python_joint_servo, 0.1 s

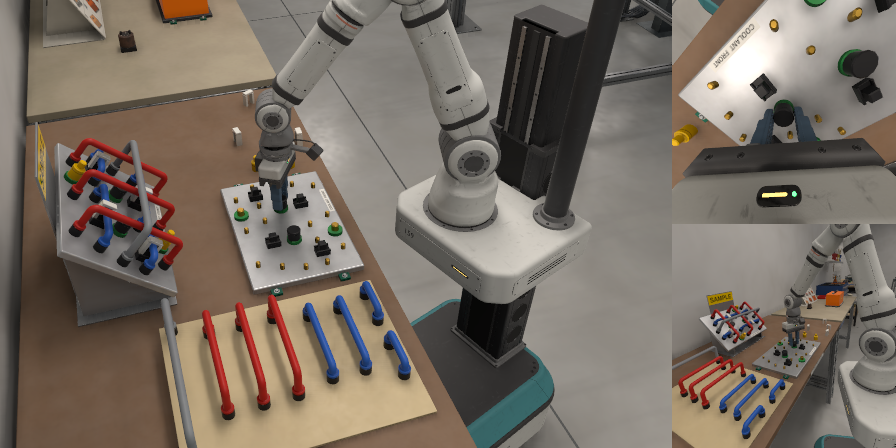R joints 37 17 127 0 36 -164, 380 -240 38, -1 0 -100, 79 61 -1, 29. Torso joints 453. Base. Camera 1025 784 978, -47 -60 -64, -79 62 0
arm.servo_j([0.641, 0.296, 2.217, -0.007, 0.636, -2.866])
arm.gripper.move(0.029)
torso.move(0.453)
base.move(0.000, 0.000, 0.000)

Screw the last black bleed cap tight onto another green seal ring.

arm.servo_j([0.641, 0.297, 2.217, -0.007, 0.636, -2.864])
arm.gripper.move(0.000)
